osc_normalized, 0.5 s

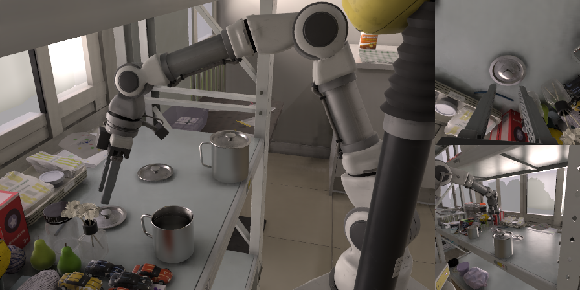R 379 404 68, 6 34 -94, -99 17 0, 39. Camera -330 539 485, 79 -45 -41, -49 -87 0

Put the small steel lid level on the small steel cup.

[-0.001, 0.004, -0.242, 0.009, 0.002, 0.000, 0.02]
